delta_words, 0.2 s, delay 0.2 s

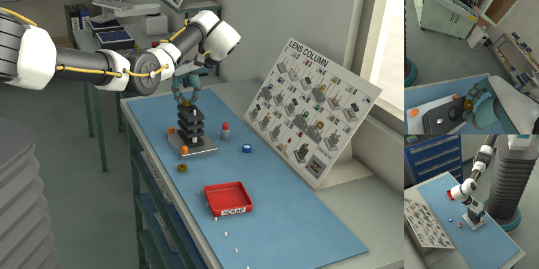R -39 584 1188, 0 100 0, -88 0 47, 19, tips 15 28 124, 25 63 126, 6 62 125, -10 41 57, -21 40 52. Base. Camera 1593, 1 51 86, 100 -1 0

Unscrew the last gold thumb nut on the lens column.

R right 1 near 1 cw 19 open 11t499493500i500508500m500507500r500499502l500499501 B500500500
